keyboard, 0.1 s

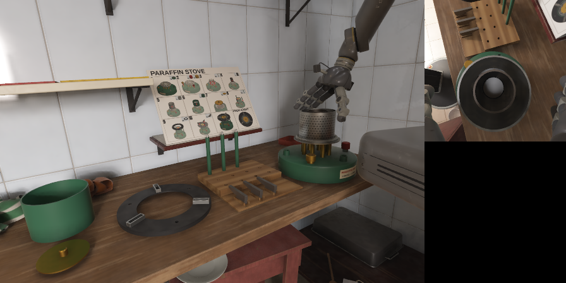R 374 147 843, -45 89 -5, -15 -1 99, 152, tips 0 -117 158, 30 117 161, 0 116 162, -30 118 161. Base. Camera 355, -2 25 97, 100 6 0

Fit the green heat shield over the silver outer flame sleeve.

-
